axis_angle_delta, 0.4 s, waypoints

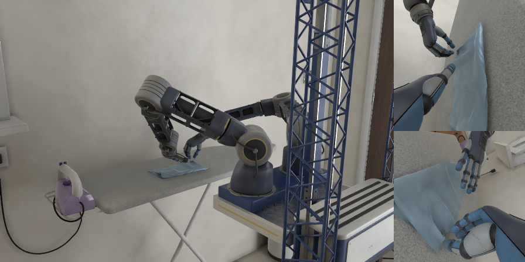R 771 -50 915, 26 3 -96, 21 97 9, 12, tips 13 27 105, 18 51 105, 4 52 105, -11 52 102. L 700 131 907, 28 10 -96, -62 78 -10, 23, tips 47 -87 62, 22 -118 85, 4 -129 85, -15 -121 82. Camera -619 1012 1498, 76 -60 -25, -62 -79 0

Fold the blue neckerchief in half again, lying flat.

right position: -1.0 -0.1 -1.0; rotation: -0.30 -0.56 -0.77 5.5; thumb: -0.1 0.0 0.0; index: 0.0 0.0 0.0; middle: 0.0 0.0 0.0; ring: 0.0 0.0 0.0
left position: 0.3 -0.9 -0.2; thumb: 0.0 0.0 0.0; index: 0.0 -0.2 -0.3; middle: 0.0 0.0 0.0; ring: 0.0 0.0 0.0
